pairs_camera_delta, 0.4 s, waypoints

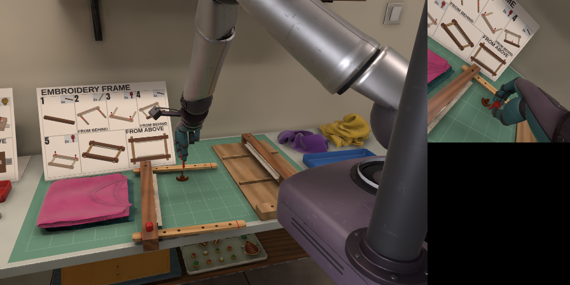R -91 38 986, -2 91 41, -27 -39 88, 9, tips 15 35 124, 24 60 125, 6 60 125, -10 43 56, -22 42 51. Base. Camera 538, 2 -92 -40

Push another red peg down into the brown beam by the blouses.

position x=-81 y=-14 z=+35 rotation rx=+0.2 ry=-0.1 rz=+0.1 grip=-9 thumb thumb_x=+2 thumb_y=+15 thumb_z=-5 index index_x=-2 index_y=-8 index_z=-3 middle middle_x=+0 middle_y=-6 middle_z=-3 ring ring_x=+0 ring_y=+0 ring_z=+0 little little_x=+0 little_y=+0 little_z=+0 | base forward=+0 left=+0 turn_left=+0.0
